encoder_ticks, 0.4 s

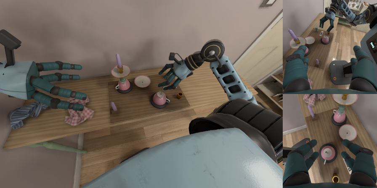R joints -20 48 37 135 -91 91 -121, 369 -288 185, 35 51 -78, 82 -57 0, 62, tips 19 -39 131, 19 39 131, -19 39 131, -19 -39 131. L joints 53 41 -26 124 -70 84 -103, 355 38 349, -10 -82 -56, -99 3 13, 112, tips 19 66 131, 19 -66 131, -19 -66 131, -19 66 131. Torso joints 679. Camera 115 -34 568, 50 -26 -83, -46 -89 0
1817,2599,2473,3588,1014,3085,674,62,19,-39,131,19,39,131,-19,39,131,-19,-39,131,2653,2509,1752,3459,1252,3005,881,112,19,66,131,19,-66,131,-19,-66,131,-19,66,131,679

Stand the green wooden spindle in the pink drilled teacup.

1841,2611,2494,3486,933,3034,754,56,19,-38,131,19,37,131,-19,38,131,-19,-37,131,2654,2509,1752,3459,1252,3006,881,112,19,66,131,19,-66,131,-19,-66,131,-19,66,131,679
